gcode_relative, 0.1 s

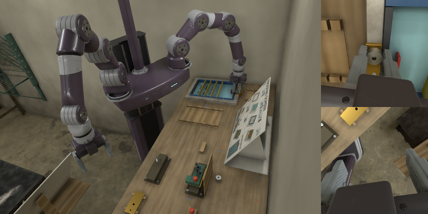R 321 -432 297, 0 0 -100, 0 -100 0, 94. L 161 562 50, 1 0 -100, -93 -36 -1, 24. Base. Camera 956 -471 904, -71 39 -59, 57 81 -15

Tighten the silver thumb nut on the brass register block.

T2 G91 G1 X0.3 Y-0.1 Z0.0 A0.0 B0.0 C-0.2 S38.1
